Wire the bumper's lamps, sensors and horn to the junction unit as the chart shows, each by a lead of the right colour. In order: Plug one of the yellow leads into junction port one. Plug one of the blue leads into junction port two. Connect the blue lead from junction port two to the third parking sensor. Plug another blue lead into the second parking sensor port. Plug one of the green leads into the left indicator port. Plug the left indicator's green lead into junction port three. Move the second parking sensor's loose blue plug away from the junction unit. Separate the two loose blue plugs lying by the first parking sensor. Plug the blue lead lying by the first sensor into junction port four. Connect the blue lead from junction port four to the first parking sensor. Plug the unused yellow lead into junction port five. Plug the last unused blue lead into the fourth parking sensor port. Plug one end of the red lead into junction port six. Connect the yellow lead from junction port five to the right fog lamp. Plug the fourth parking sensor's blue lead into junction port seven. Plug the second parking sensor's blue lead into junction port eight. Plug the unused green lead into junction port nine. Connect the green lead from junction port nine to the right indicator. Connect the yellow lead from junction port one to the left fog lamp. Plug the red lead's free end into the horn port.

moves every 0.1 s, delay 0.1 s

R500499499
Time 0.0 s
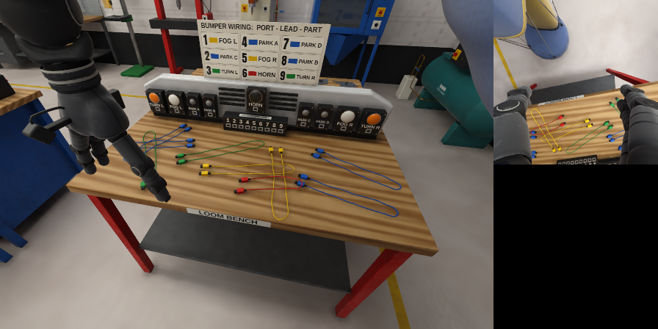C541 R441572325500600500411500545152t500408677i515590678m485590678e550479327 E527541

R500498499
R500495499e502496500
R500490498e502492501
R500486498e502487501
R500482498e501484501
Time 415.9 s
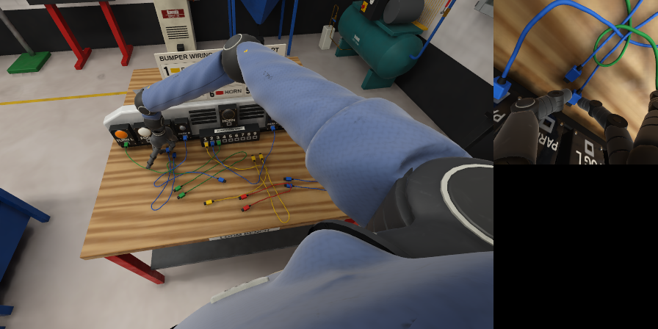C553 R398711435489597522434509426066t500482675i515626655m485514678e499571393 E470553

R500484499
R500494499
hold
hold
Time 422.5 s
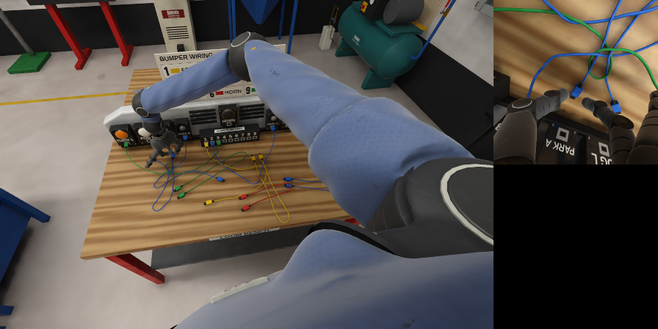C553 R405710427496597524415509448076t500476676i515626655m485522678e503571395 E470553

R498511497
R500510498
R501507499
R500503499
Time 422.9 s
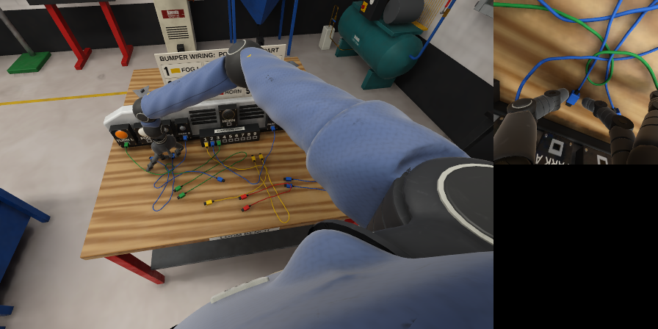C553 R404715427497597524415510447076t500476676i515626655m485522678e501575393 E470553

hold
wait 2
Rt500508500m500492501
hold
Rm500492501
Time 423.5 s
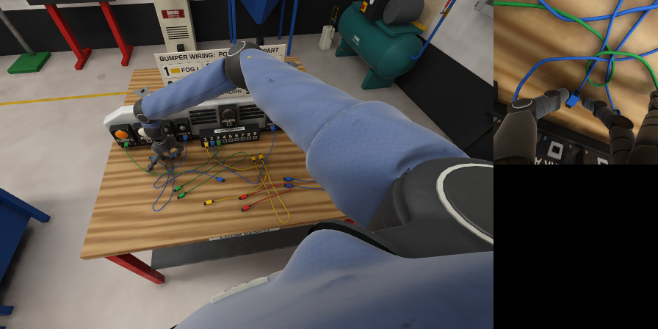C553 R404716427496597524415510447074t500477676i515626655m485521678e500575393 E470553

Rt500503500m500492500
Rt500505500m500490499
Rt500507499m500489497
Rt500509498m500490495
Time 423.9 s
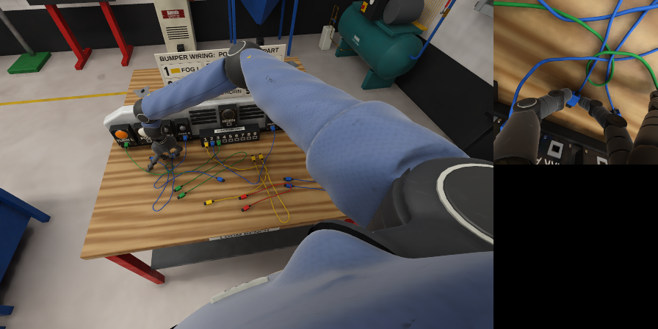C553 R404716427496597524415510447066t500482677i515626655m485515680e500575393 E470553

Rt500510497m500494496
Rt500511496m500497497
Rt500511495m500497497
hold
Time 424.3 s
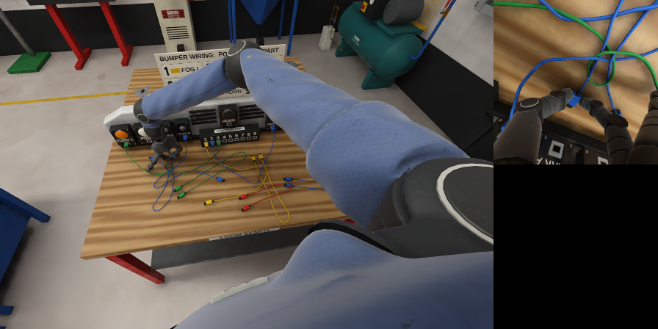C553 R404716427496597524415510447064t500485677i515626655m485517679e500575393 E470553

Rt500506495m500491496
Rt500503496m500487495
R500498498
R500490498
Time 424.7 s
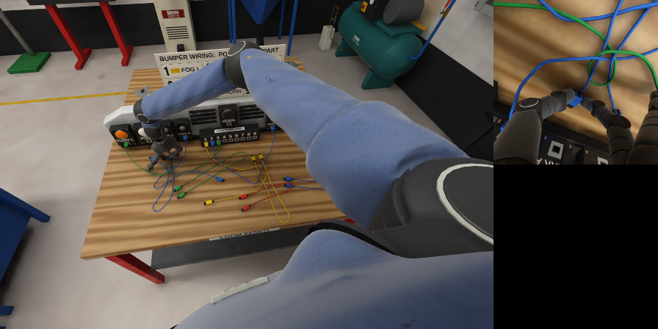C553 R404716427496597524415510447063t500487675i515626655m485519678e500575393 E470553

R500480499e499488502
R500474499
R500475498
R500484499
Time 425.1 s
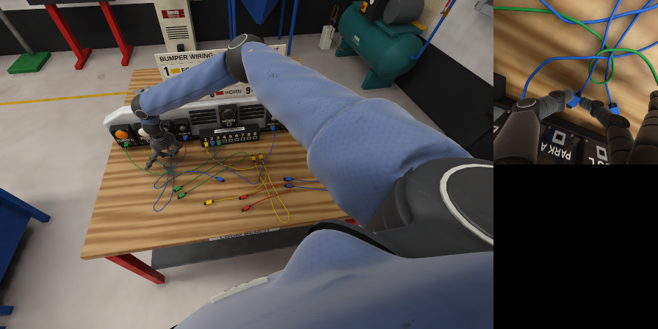C553 R404710426496597524415510447064t500485674i515626655m485517678e502571394 E470553

R499493499
hold
R499499498
hold
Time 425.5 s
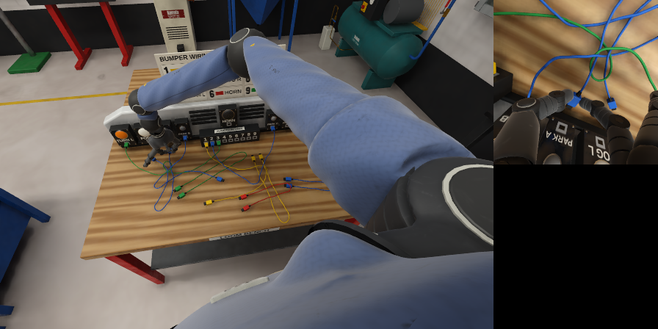C553 R404706427496597524415510447064t500485674i515626655m485517678e502568395 E470553

hold
hold
R504487495500503500500
R509477491500506500500
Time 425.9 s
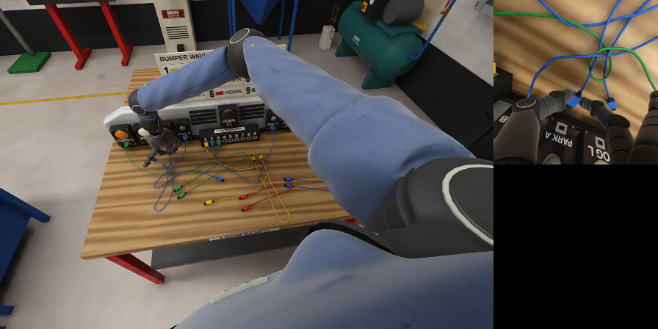C553 R404706426496597524416510447064t500485674i515626655m485517678e502568395 E470553

R517474490500509500500
R525478489500512500500e518490507
R530486488500513500500e521493507
R532493489500514499500
